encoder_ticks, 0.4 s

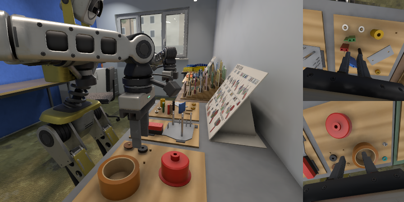R joints 95 61 -99 111 -89 85 -131, 410 -268 123, 0 0 -100, 1 -100 0, 44. L joints 64 56 -63 118 -101 101 51, 384 229 115, 0 0 -100, 12 99 0, 19. Torso joints 380. Base. Camera 542 -583 323, -29 91 -30, 95 30 -2
3130,2747,922,3316,1032,3014,559,44,2774,2684,1327,3394,902,3194,2632,19,380,0,0,2048

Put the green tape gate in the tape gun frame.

3130,2746,922,3316,1030,3015,561,44,2723,2686,1353,3426,877,3194,3195,19,380,0,0,2048
